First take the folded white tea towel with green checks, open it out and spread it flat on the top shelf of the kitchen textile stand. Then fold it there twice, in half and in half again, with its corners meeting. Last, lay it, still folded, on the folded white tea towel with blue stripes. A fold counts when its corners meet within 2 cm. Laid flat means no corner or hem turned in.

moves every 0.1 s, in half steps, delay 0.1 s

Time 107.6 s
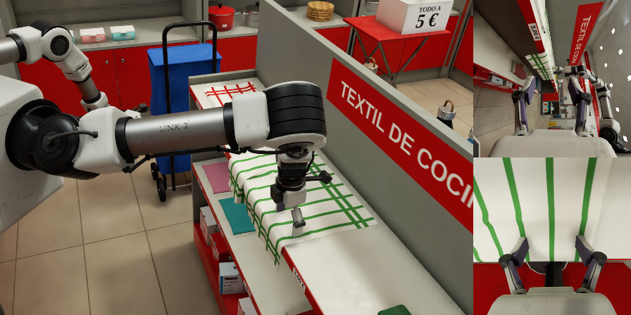C536 R537695452506600503535501406085e521585396 L446687539594505466500401485060e375612532

hold
hold
hold
hold
hold
hold
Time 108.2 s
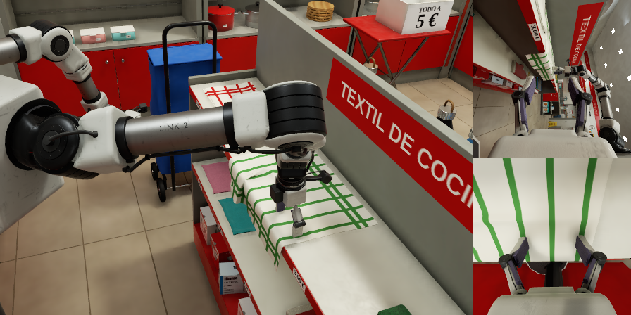C536 R537695452506600503535500406085e521585396 L446687539594505466500401485060e376612532

hold
hold
hold
hold
hold
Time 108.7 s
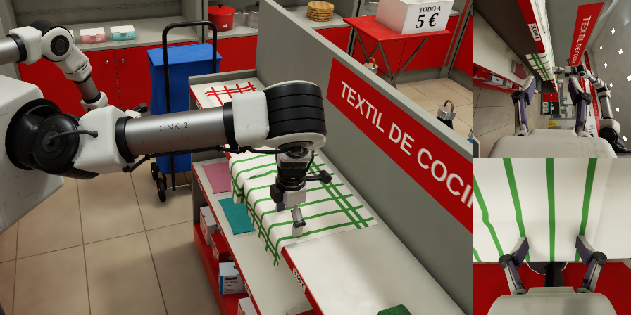C536 R537695452506600503535500406085e521585396 L446687539594505466500401485060e375612532

hold
hold
R491476507498500500500
R482456520496500502490
R470452547498500502489
R458466572500500502483
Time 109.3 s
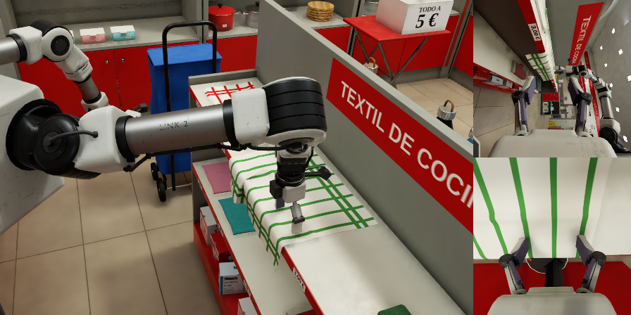C536 R536692454506600502535499406081e520582397 L446687539594505466500401485060e375612532

R452478589
R452482591500500500490
R454482591
R454482587502500500492
R455488584
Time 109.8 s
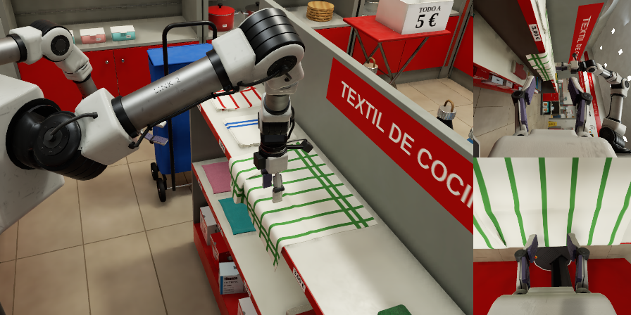C536 R526686474506600500535498406054e511567429 L446687540594505466500401486060e375612532

R457500580
R464518572502500502500
R471530557
R483524532
hold
